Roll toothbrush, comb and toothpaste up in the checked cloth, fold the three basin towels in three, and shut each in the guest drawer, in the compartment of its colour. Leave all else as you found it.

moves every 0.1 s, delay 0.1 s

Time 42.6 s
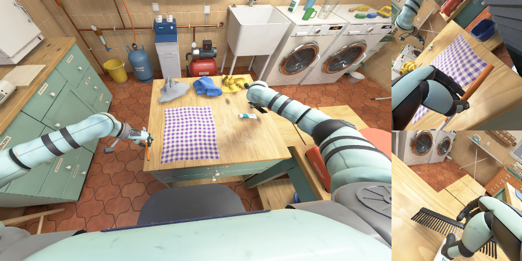C558 R585637371496597524599500516018t514517590i514558591m505537556e601580293 L445635318499600499404499473006t513474605i518455605m502456606e375575260 E494554

R468495485500485500500t500503499i500496499m500500499e506499496 L498496501499485499500
R469496484499485500500e504501496 L498496501499485499500
R470496483499484500500t501503498i501495499m500500498e504501496 L499496501499485500500
R469495484500484501500m500500498e502501498 L499496501499485500500
R468495485500484501500e500501499 L499496500499486499500
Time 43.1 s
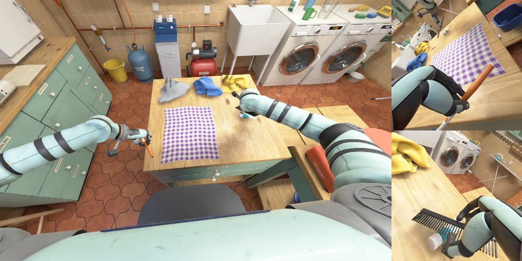C558 R567635362490597521589500545017t515518591i514558592m505537555e604581290 L444634319501600496416499446006t513474605i518455605m502456606e373573256 E494554

R468495485500485500500t499502499m500501498e498501501 L499496500499486499500
R467495485499485500500 L499496500499485499500
R466497484499484501500 L499497500499485499500
R464500483500483501500t499501499i500496498 L500497501499485498500
R463502482500483500500m500500501 L500498501499485498500
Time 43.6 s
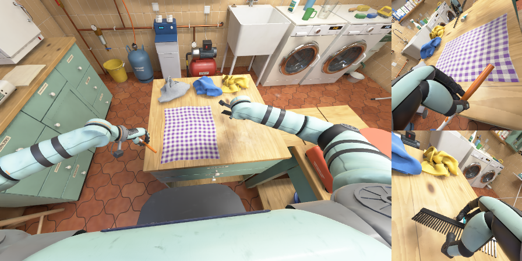C558 R549634353483597517572500570017t515518591i514558592m505538553e603582290 L442632319504600495434499425006t513474605i518455605m502456606e373574253 E494554

R463503481500484500500t499500499m500499502 L500498500499485498500
R463503481500484501500i500497499m500499503e490505504 L500497500500485498500
R464502480500484501500e490503505 L500497501500485498500
R465501481500484500500t500501499m500500502 L500498501499485498500
R464502482500483500500 L500498501499486498500
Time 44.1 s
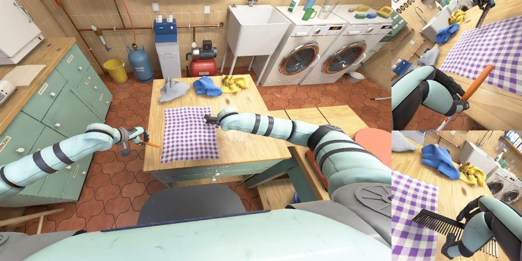C558 R529636343479597511546500589017t514517591i514558592m505537556e598586292 L442632320510599495459500409006t513474605i518455605m502456606e374579250 E494554

R464502484499483501500 L500498500499486498500
R464501486499484501500 L501497500499485499500
R463502484500484500500e482502509 L500498500499485499500
R464502483500484500500t500502499i501497499e482502509 L500499500500486498500
R472504486500488501500i501496499m500500499e485503505 L501498500500488499500
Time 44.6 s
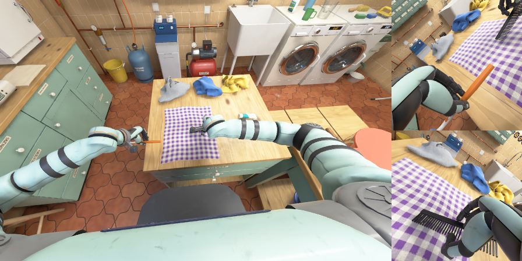C558 R509638334477597504516500599017t514517590i514558592m505537557e589588295 L441632319515599496486498401006t513474605i518455605m502456606e376585249 E494554

R480507490500492501500t500503499m500500498 L502498500500491500500
R484508491500494501500t500502499 L503498500500493500500
R484508490500494501500t500500499i500497499 L504499500500493500500
R484509490500494500500m500500501 L503499500500492500500
R484509490500494500500 L502499500500493501500e505505504
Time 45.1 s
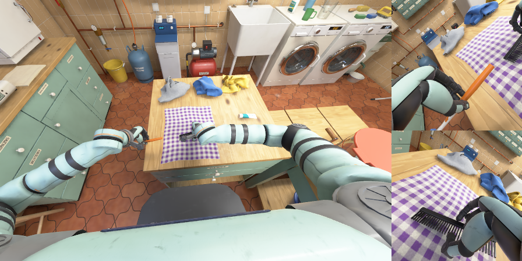C558 R497643328476597500501500600017t515518590i514558592m505537555e582591297 L442632320517599499503498400006t513474605i518455605m502456606e379590249 E494554

R491508494 L502498499501496501500e502502504
R498506497t499502500i500497499m500500501 Le501501501
R501506498 L501499499500500500500
R501506499
R500506499t500502500i500497500
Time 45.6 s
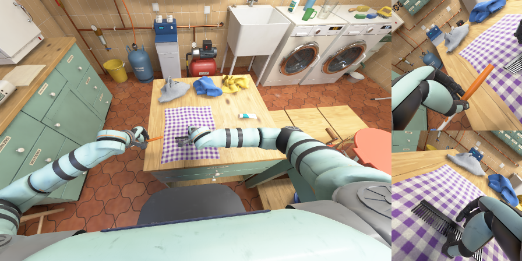C558 R494648326476597499497500600014t514519590i515555591m505537557e578594296 L442632320516599500509499400006t513474605i518455605m502456606e381591249 E494554

R501505499i500499501m500500506
R501502499t501505501i501496501
Rt501505500i501495500m500500505
hold
Rt500504500i500495500
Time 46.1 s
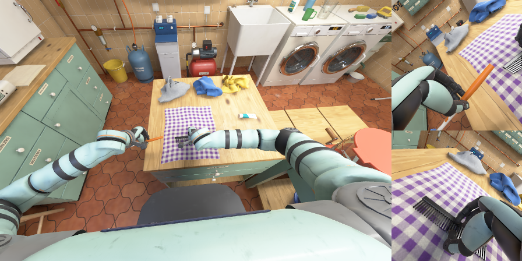C558 R494650326476597499497500600007t515524590i515551592m505537562e578595296 L442632320516599500508499400006t513474605i518455605m502456606e381591250 E494554

Ri500495500
Rt500503500
Rt500503500i501495500
Rt500503501
Rt500504501
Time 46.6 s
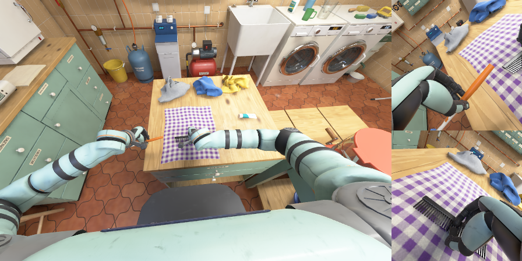C558 R494650326476597499497500600000t515528590i516544592m505537562e578595296 L442632320516599500508499400006t513474605i518455605m502456606e381591249 E494554

Rt500504501
Rt500504500
Rt500504500
Rt500504500
Rt500504500
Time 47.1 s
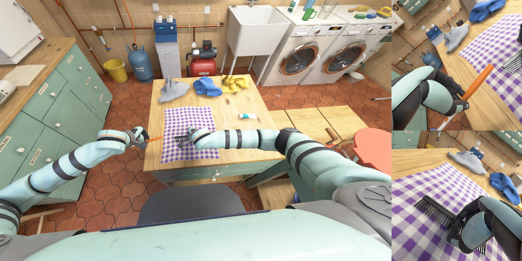C558 R494650326476597499497500600000t515533590i516543592m505537562e578595296 L442632320516599500508499400006t513474605i518455605m502456606e381591250 E494554

Rt500500499i500498499
R501498499t500503498i501495497m500500498
R501492499t500506496i501492495m500500497
R500486500t501509495i502491494e501493505
R500484500i501491494m500500497e501492506
R505485502t502508496
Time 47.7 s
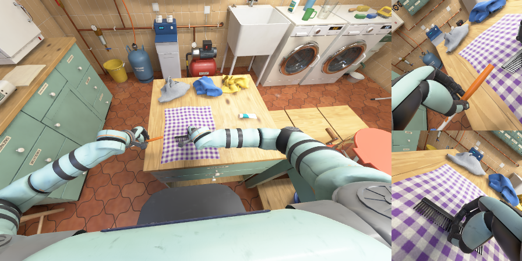C558 R494647326476597499497500600000t514534590i517542591m505537560e578593296 L442632320516599500508499400006t513474605i518455605m502456606e381591249 E494554

R520485508500501499500t502504497i501496496m500499500
R534485513500501498500t501500499i500502499m500500502
R539487513500501497500t501492501i499511500
R539488512500501497500t500497501i499506501m500500502e529480499
R538487513500501497500t500493501i499509501m500500502e528478499
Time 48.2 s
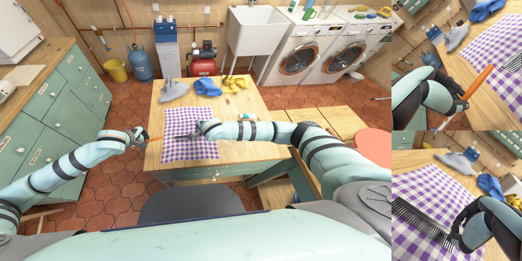C558 R506639331479598499498500600000t515533590i516545591m505537560e589587297 L442632320516599500508499400006t513474605i518455605m502456606e381591249 E494554

R538486514500501497500t500497500i500503500e526478497
R538485514500502497500t499492500i499508500e525477495
R538484515500502497500t500497500i500502500m500500501e524476494
R538485515501501497500t500493500i499507500e522477493 L501499499
R538488516501501497500t500497500i499503500
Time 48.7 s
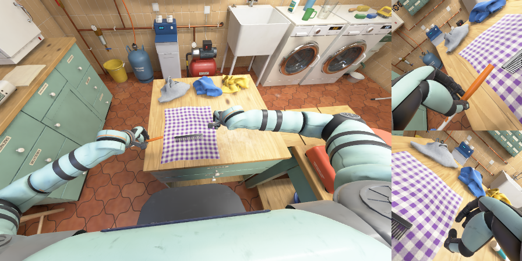C558 R528632339484599500501500600009t514524591i515555592m505537562e604574294 L442632320516599500508499400006t513474605i518455605m502456606e381591249 E494554

R537493517500502497500t499492500i499508500 Lt499489497i499506498m501506497
R536498518500502497500t499497500i499502500
R537500519500501496500t499492501i499507500
R538499519500501496500t500497500i500502500
R538498519500501496500t499493500i499508500
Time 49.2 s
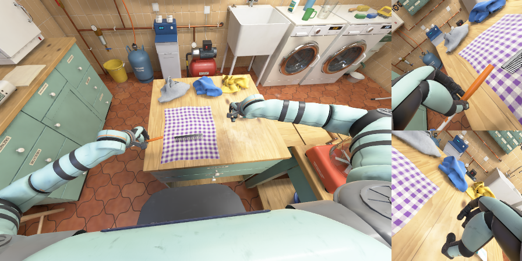C558 R549630349490599501503500600019t514517591i514561592m505536562e613565289 L442632320516599500508499400006t512474605i517455605m503456606e380592249 E494554

R537497519500501497500t500498500i500502500
R538497519501501497500t499494501i499507502
R533498516501501497500t500491506i500508506
R518498508i500508506
R505498502t500494505i500505504
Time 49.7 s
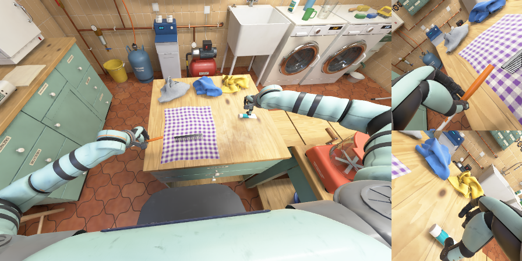C558 R570629359496600501505499600031t513509593i513570594m505536562e616560286 L442632320516599500508499400006t512474605i517455605m503456606e380592249 E494554

hold
hold
hold
Rt500498502i501503503m500500505
Rt500493505i502508506m499506522
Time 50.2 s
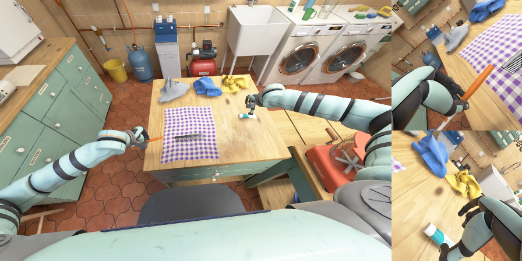C558 R571629360496600501505499600040t513503598i513576598m505536563e617560286 L442632320516599500508499400006t512474605i517455605m503456606e380592249 E494554

Rt501489506i504511506m498526538
Rt501490504i504509503m498546536
Ri503503501m499544522
Rt499497500i502502500m499531507
Rt499498500m500516501
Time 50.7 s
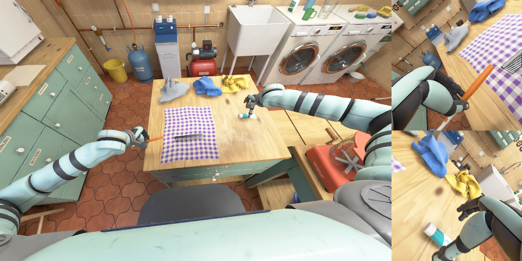C558 R571629360496600501505499600079t514492604i517588604m503579605e617560286 L442632320516599500508499400006t512474605i517455605m503456606e380592249 E494554

Rm500508500
Rt500499500
Rt500501500i500497501m500500499
R500500499i500496502 L512499500500500501500
R501503500t500507502i500493502m500497500 L529500501499499503500
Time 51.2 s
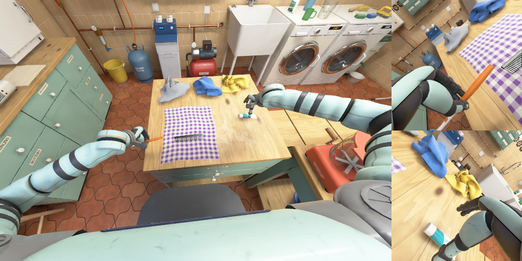C558 R571629360496600501505499600080t513490603i518588605m503589605e617560286 L443632320516599500508499400006t512474605i517455605m503456606e380592249 E494554

R503506501t500505501i500496500m500497500 L536502502499499503500
R503507501500499499500t500505501i500498500m500494500e498501503 L536504502500499503500
R502507500t500504500i500501499 L536504502500499504500
R502505500t500504499i500501498m500494500 L536503503500500504500
R502504500t500504500i500496498m500495500 L536503504500500504500e537512519
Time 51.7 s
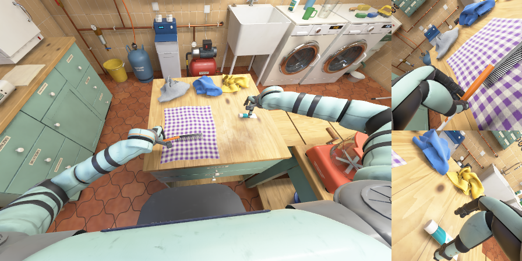C558 R572633360497600501504499600071t513497605i518579607m503583605e616561286 L462634320509600499510498401006t512474605i517455605m503456606e397603260 E494554

R502505499500499500500t500505500m500494500 L537503504500499503500e538509518
R502506500t500505500i500493499m500495500 L537503505500499503500e538508517
R502506501t500505500m500495500 L536504505500499503500e538507515
R501507501t500504500i500496500m500495500 L532506503500499503500e534505512
R501510499t500501500i500499500m500499500 L527509501500499502500
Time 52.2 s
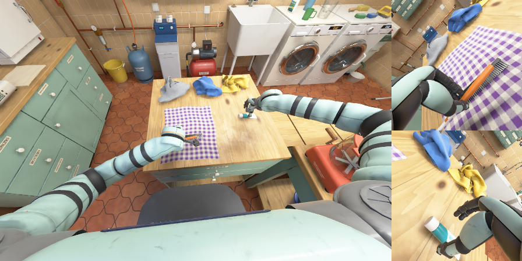C558 R573637362497600501503499600057t513504605i518572605m503575605e615563287 L483637323503600498512498401006t512474605i517455605m503456606e418609269 E494554

R500511498t500506500i500495500m500498500 L524511501500500502500
R499511498t500503500i500499500m500497500 L523512502500500502500
R499509498t500504500i500497500m500498500 L515510501
R499507499t499500500i500501500m500498500 L505507500
R499505500i500501500 L500507499
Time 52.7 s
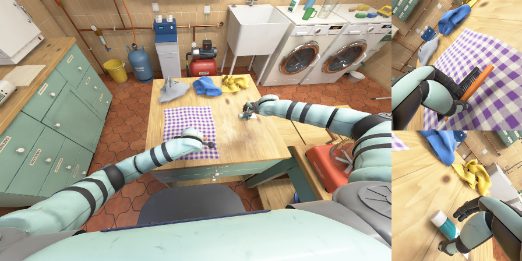C558 R574644361497600501503500600049t513508605i518569605m503572605e613567287 L494643324498600498513498401006t512474605i517455605m503456606e431610272 E494554

R499505500t500499500 L498507499
R499503500 L498504499
R500500499
hold
hold
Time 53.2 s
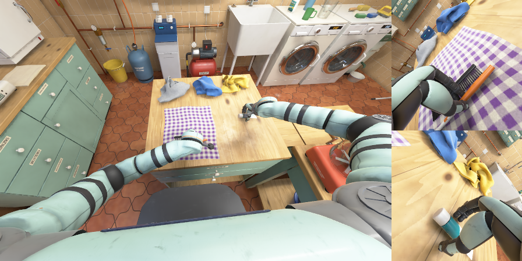C558 R574646362497600501503499600050t513508605i518570605m503571605e612569287 L494646324499600498513498401006t512474605i517455605m503456606e431610272 E494554

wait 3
R498498499 L498498499
hold
hold
Rt500501500i500499500m500499500 Lt500490497i500505498
Rt500505500i500495500m500495500 Lt500496499i500502499m501503499
Lt500501500i500499500m500499500
